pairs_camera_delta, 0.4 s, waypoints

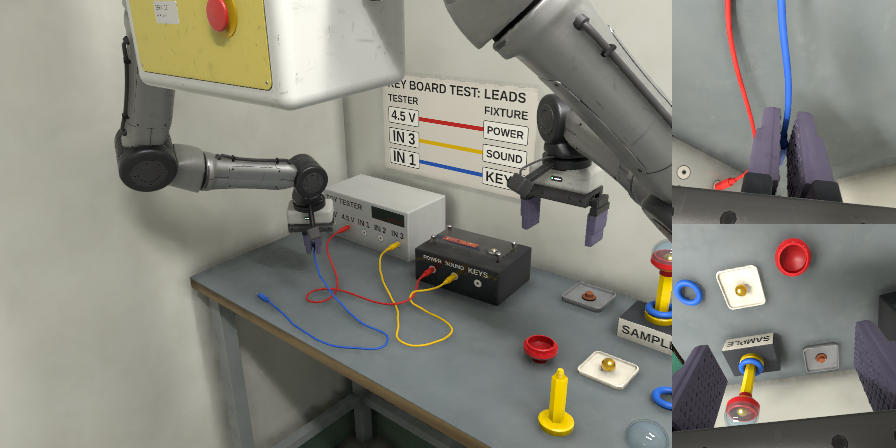R 350 4 970, 7 92 39, -69 -24 68, 94. L -48 46 1381, 8 84 54, -99 3 10, 10. Camera 655, -7 -92 -39

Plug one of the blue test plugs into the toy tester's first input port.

R: position x=+0 y=+0 z=+0 | L: position x=+49 y=-28 z=+66 rotation rx=+1.6 ry=+26.3 rz=+11.1 grip=-10
